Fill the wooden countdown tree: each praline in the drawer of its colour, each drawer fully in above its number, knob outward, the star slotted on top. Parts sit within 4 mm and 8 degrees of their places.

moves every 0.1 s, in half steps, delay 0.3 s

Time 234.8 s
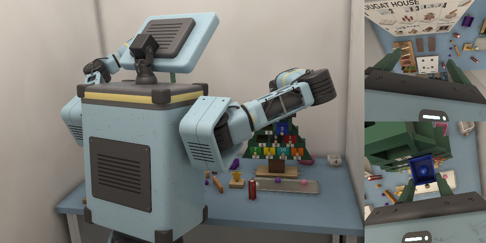C517 R598630634511591539596501472049e601566537 L475589691500600500583500444110e408562665

R503502508
R503500508
R502500510
R502500510
R503500511
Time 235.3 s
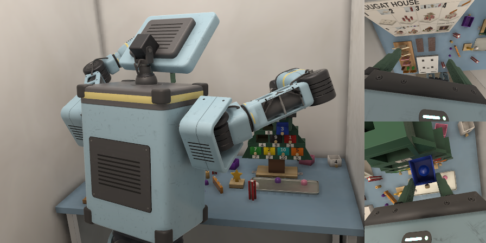C517 R598631635511591539596501472049e600567538 L475589691500600500583500444110e408562665

R503498511
R502498510
R502500510
R503500511
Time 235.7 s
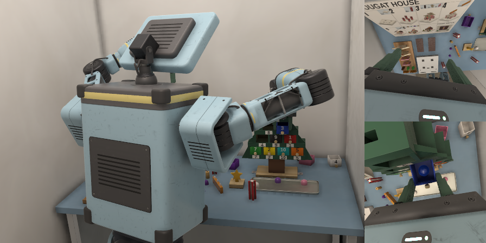C517 R599631637511592539596501472049e600567540 L475589691500600500583500444110e408562665

R503500511
R503500511
R503502511
R503502511
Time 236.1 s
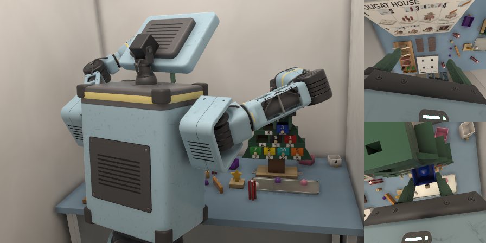C517 R600631640511592539596501472049e599567542 L475589691500600500583500444110e408562665

R502502510
R502504507
hold
hold
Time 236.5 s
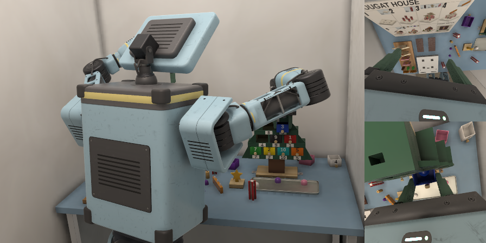C517 R600631642511591539596501472049e599568544 L475589691500600500583500444110e408562665

R500500500
hold
hold
hold
R500500500500500500515
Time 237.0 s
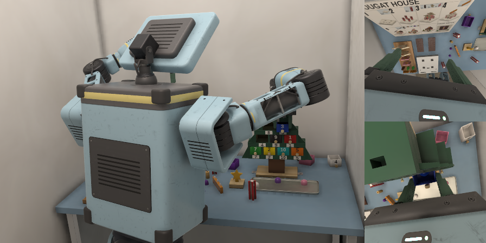C517 R600631642511591539596500472049e598568545 L475589691500600500583500444110e408562665

R500500500500500500507
hold
R501502496503500500500
R501506490507500498500
R501508487508500497500
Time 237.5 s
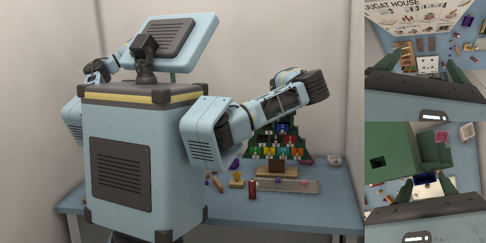C517 R600631642511591539596500472056e598568545 L475589691500600500583500444110e408562665

R498506487508500497500
R498504487508500497500
R497502489508500497500
R495502487510500498500
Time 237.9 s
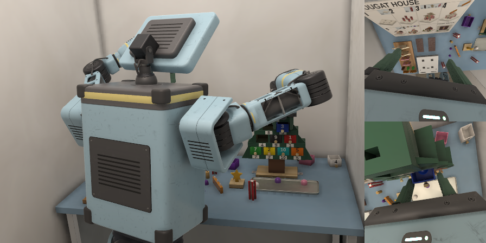C517 R600632640512589543596500472056e600569540 L475589691500600500583500444110e408562665

R495502487510500498500
R497502492
hold
hold
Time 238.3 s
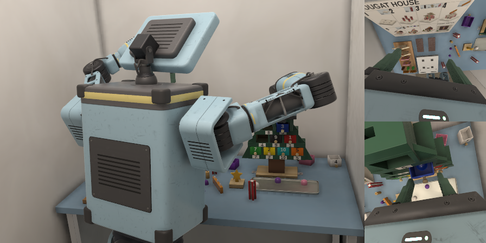C517 R600633637514586549596500472056e602569535 L475589691500600500583500444110e408562665

R500500500500500500495
hold
R501500499500500500495
hold
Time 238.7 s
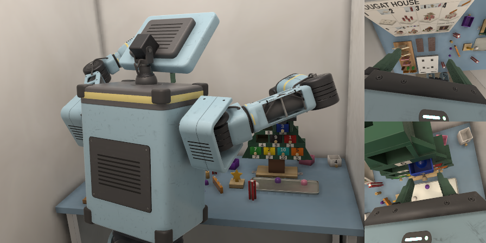C517 R599633637515585550596500472056e602569534 L475589691500600500583500444110e408562665

R500502500500500500495
hold
R500500500500500500495
hold
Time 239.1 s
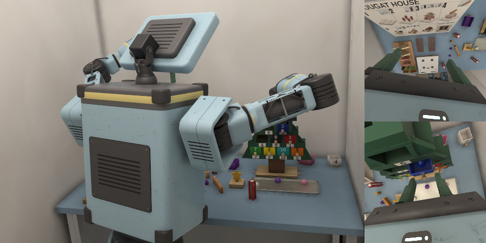C517 R599633637515585551596500472041e602569534 L475589691500600500583500444110e408562665

R500500500500500500495
hold
R500500500500500500495
hold
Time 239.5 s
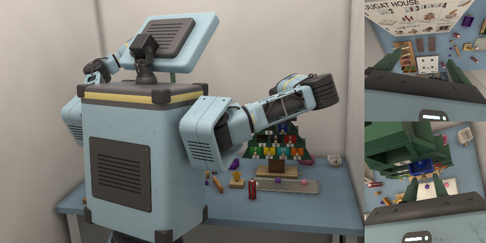C517 R599633637515585551596500472031e602569534 L475589691500600500583500444110e408562665

R500500500500500500496
hold
hold
R500500503
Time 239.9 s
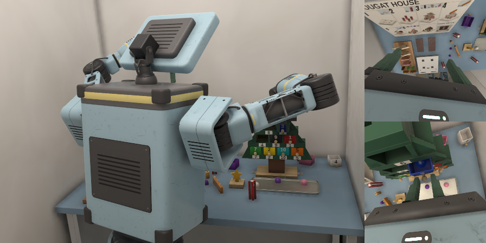C517 R599633637515585551596500472022e602569534 L475589691500600500583500444110e408562665

R500500508
R502500510
R503502508
R503502508
R502502510
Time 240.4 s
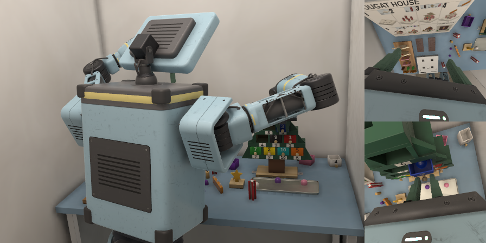C517 R599633638515585551596500472022e602570535 L475589691500600500583500444110e408562665

R500500511
R500500511
R503500511
R505500510
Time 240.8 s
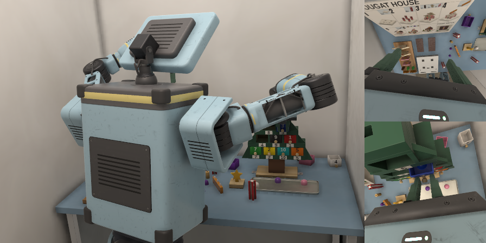C517 R600633640514585550596500472022e601570537 L475589691500600500583500444110e408562665

R505498510
R503498511
R502500510
R500502506
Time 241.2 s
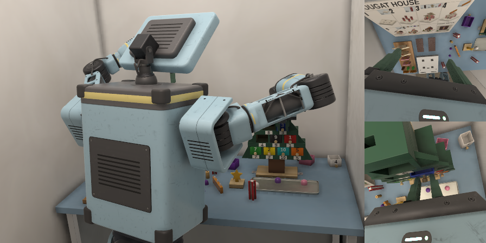C517 R601633642514585551596500472022e601570539 L475589691500600500583500444110e408562665

R500502503
R501500501
R503498503
R502498504
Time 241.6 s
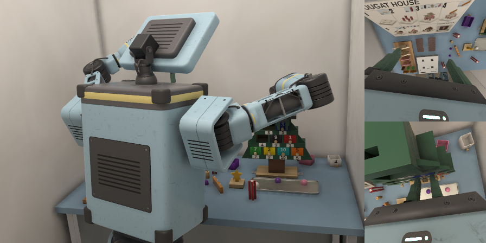C517 R601633644514585550596500472022e600570541 L475589691500600500583500444110e408562665

R500500506
R502500507
R501500501500500500500
hold
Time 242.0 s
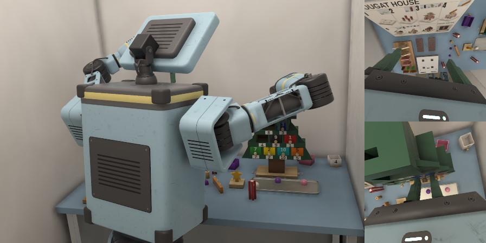C517 R601633644514585550596500472022e600570541 L475589691500600500583500444110e408562665

hold
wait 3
R498500493500500500512 L514512500501500499460e504494498
R495500485 L528526496503500497460
R495500476 L539536496504498498466e516500501
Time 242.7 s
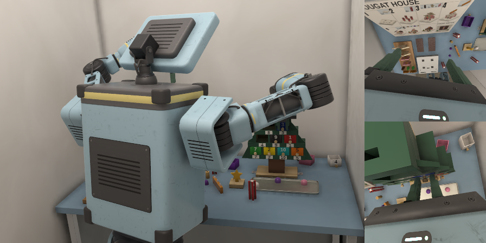C517 R601633644514585550596500472022e600570541 L475589691500600500583500444110e408562665

R494502472 L547546494504498498500
R492502468 L556554496507498496500
R491506466500502500500 L565564495507498496500
R489518471497504500500 L569566494507498496500
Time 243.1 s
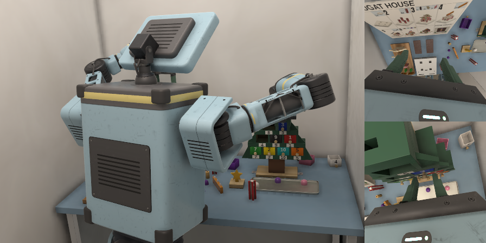C517 R600633640514585550596500472034e601570537 L481595690501600502584500445067e411562665

R488532478493506502500 L571566492508496494500
R488542483492506503500 L572570491508496494500
R488546486492508503500 L572572491508498494500
R487552488492510503500 L572572491508498494500
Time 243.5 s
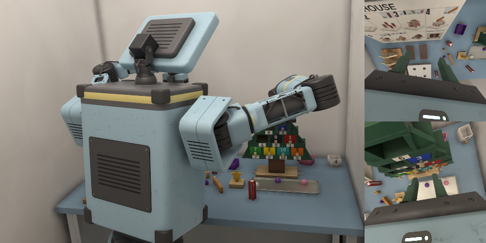C517 R598635633515586549595500470034e602571533 L495608689504600507584501446067e420567667

R484556488492510503500 L570570489508498494500
R486556489492508503500 L569570491507498496500
R488558489490510505500e496514524 L571570492507498496500
R490558490490510505500 L569570491508496494500
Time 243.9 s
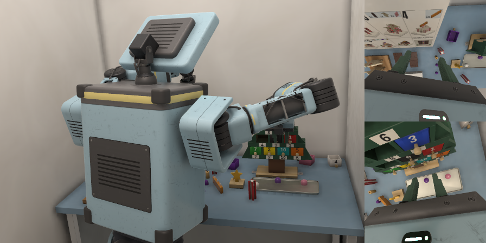C517 R595646631516589542593500464034e602574536 L511624687507599513586501448067e432574667

R490556493492508503500 L569570491508496494500
R493550496492506503500 L571568492508498494500
R493548499492504503500 L571568492508498494500
R497546503492504503500 L571572495510498495500
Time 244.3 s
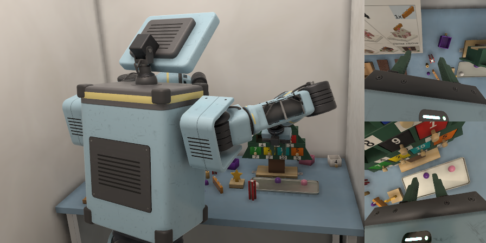C517 R592659628516592535591500458034e602578541 L526639684510598519587500450067e445582665

R499542504493502504500 L565574498508498497500
R502538504494502503500 L554576496506498497500
R503534503494500503500 L538574495504498496500
R503528503496500502500 L522568494
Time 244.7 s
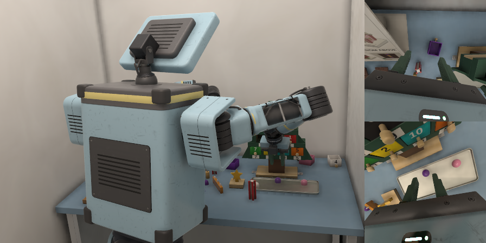C517 R591669629515595528589500455034e600583546 L541654683513596525588501452067e460591658

R500522503496500502500 L513560495
R497520503 L508548497
R500516503499500501500 L504534498
R499510501 L503518497
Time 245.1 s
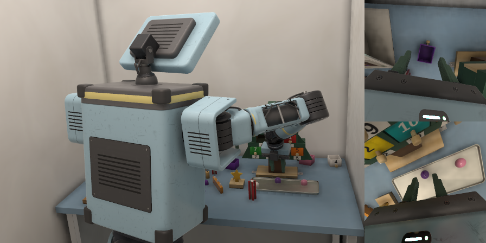C517 R592676629513596525589500454034e599587549 L548670682515595527588500453067e467600653

hold
hold
hold
L500514503
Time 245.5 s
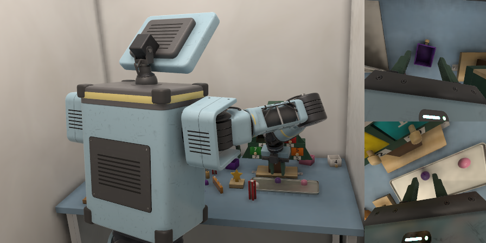C517 R592679630512596524589500454034e599588550 L550676681515595527588500453067e468602651

L502526504
L503532506501500501500
L503528506
L503528503
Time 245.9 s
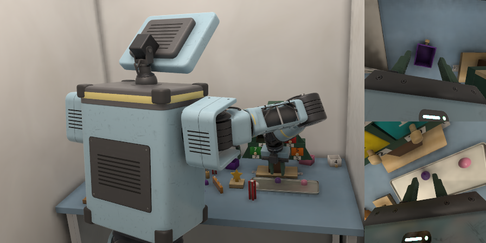C517 R592679630512596524589500454034e599588550 L549679681515595527588500453067e469604650

L501524501
L500514500
hold
hold
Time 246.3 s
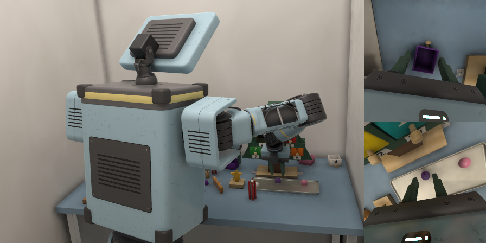C517 R592678630512596524589500454034e599588550 L550684682514595527588501453067e471608647

hold
L500500500500500500495
hold
L501500501500500500495
L500500500500500500495
